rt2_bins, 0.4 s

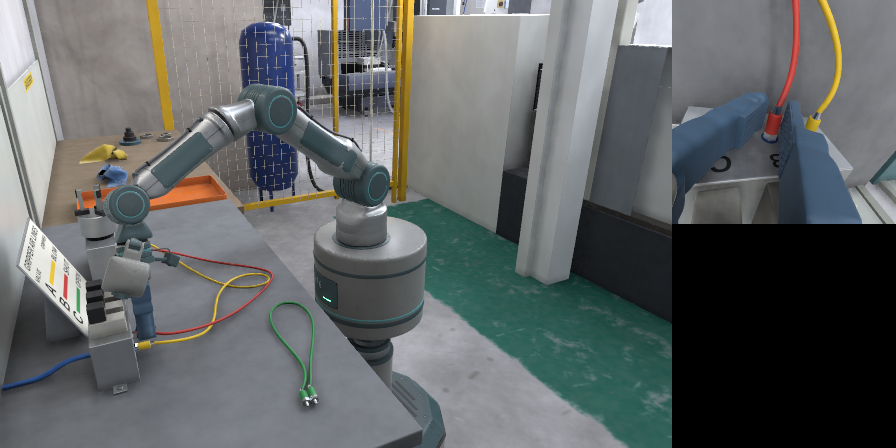R 692 280 53, 5 34 -94, 5 94 34, 17. Base. Camera 768 1195 618, -44 -81 -38, -88 48 -1

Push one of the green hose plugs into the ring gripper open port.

0 122 122 153 129 127 128 206 128 128 128
